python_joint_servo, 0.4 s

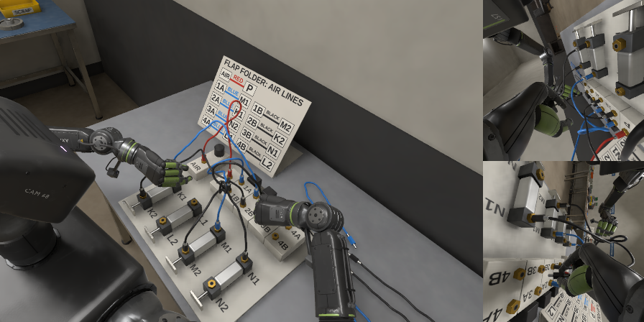R joints 45 45 -42 100 104 -69 -109, 479 -116 114, 53 45 -72, -64 77 1, 1, tips 12 35 123, 17 56 125, 6 45 62, -10 42 56, -22 42 51. L joints 35 72 -47 135 -77 23 69, 395 103 189, 81 -47 -34, 50 86 1, 11, tips 15 -28 124, 15 -66 125, 6 -43 74, -10 -40 66, -21 -39 60. Torso joints 420. Base. Camera 15 -342 826, 58 40 -71, 61 -79 6
right.servo_j([0.779, 0.793, -0.728, 1.752, 1.809, -1.208, -1.907])
right.gripper.move(0.001)
right.move_thumb(0.012, 0.035, 0.123)
right.move_index(0.017, 0.056, 0.125)
right.move_middle(0.006, 0.045, 0.062)
right.move_ring(-0.010, 0.042, 0.056)
right.move_little(-0.022, 0.042, 0.051)
left.servo_j([0.603, 1.251, -0.818, 2.357, -1.335, 0.399, 1.200])
left.gripper.move(0.011)
left.move_thumb(0.015, -0.028, 0.124)
left.move_index(0.015, -0.066, 0.125)
left.move_middle(0.006, -0.043, 0.074)
left.move_ring(-0.010, -0.040, 0.066)
left.move_little(-0.021, -0.039, 0.060)
torso.move(0.420)
base.move(0.000, 0.000, 0.000)

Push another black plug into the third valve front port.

right.servo_j([0.762, 0.753, -0.747, 1.733, 1.770, -1.172, -1.928])
right.gripper.move(0.000)
right.move_thumb(0.019, 0.064, 0.110)
right.move_index(0.022, 0.027, 0.109)
right.move_middle(0.006, 0.044, 0.063)
right.move_ring(-0.010, 0.042, 0.057)
right.move_little(-0.021, 0.042, 0.051)
left.move_index(0.015, -0.065, 0.125)
left.move_middle(0.006, -0.044, 0.074)
